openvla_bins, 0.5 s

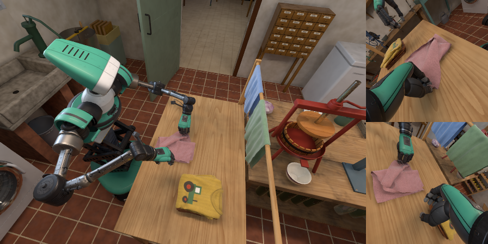R -102 196 860, -5 65 76, 89 -32 33, 30, tips 15 24 124, 21 69 125, 4 69 126, -12 70 121, -28 72 109. L -11 66 1141, -5 67 74, 26 -71 66, 0, tips 13 -36 126, 19 -51 126, 3 -47 126, -13 -47 122, -28 -49 109. Base. Camera 1732, 5 -64 -76

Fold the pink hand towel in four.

128 128 128 128 128 128 80 128 128 128 128 128 128 128 128 128 128 128 128 128 128 128 130 121 101 134 118 119 0 128 128 128 128 128 128 128 128 128 128 128 128 128 128 128 128 128 128
